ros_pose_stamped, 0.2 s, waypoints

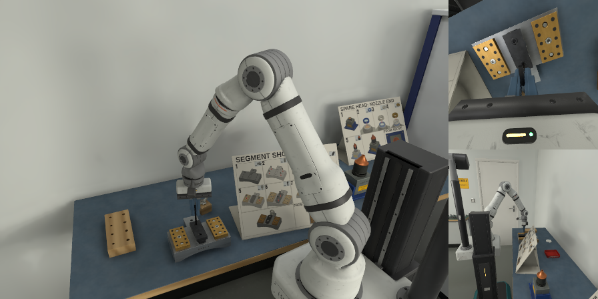R 247 -425 125, 0 -1 -100, 93 -37 0, 5. Base. Camera 543 343 806, -41 -78 -47, -88 47 0
pose: {position: {x: 0.2471, y: -0.4251, z: 0.1254}, orientation: {x: 0.827, y: 0.562, z: -0.002, w: 0.004}}
gripper: {position: 0.0053}
base: {forward: 0.0000, left: 0.0000, turn_left: 0.000}

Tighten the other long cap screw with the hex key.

pose: {position: {x: 0.2470, y: -0.4253, z: 0.1234}, orientation: {x: 0.853, y: 0.522, z: 0.002, w: 0.001}}
gripper: {position: 0.0004}
base: {forward: -0.0001, left: 0.0001, turn_left: 0.000}
